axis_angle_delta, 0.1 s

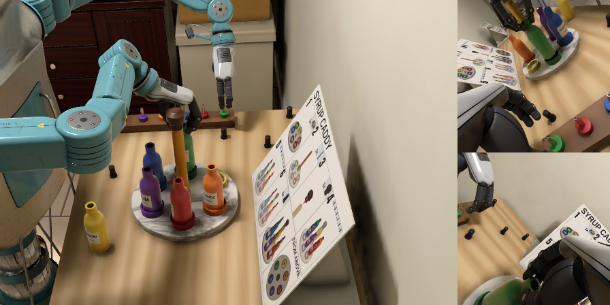R 397 200 162, 5 -3 -100, 95 30 4, 14, tips 15 33 124, 24 61 125, 6 62 125. L 435 441 85, 0 0 -100, -37 93 0, 47, tips 15 -16 124, 24 -78 126, 6 -78 125. Base. Camera 789 -874 1026, -20 74 -64, 97 23 -4

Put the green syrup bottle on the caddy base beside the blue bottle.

right position: -0.1 0.1 -0.5; rotation: -0.99 0.13 -0.01 0.7; gripper: 0.1; thumb: 0.1 1.7 -0.6; index: -0.2 -0.8 -0.2; middle: 0.0 -1.0 -0.4
left position: 0.0 0.0 0.0; gripper: 4.8; thumb: 0.0 -0.1 0.0; index: 0.0 0.1 0.0; middle: 0.0 0.0 0.0
base: 0.0 0.0 0.0
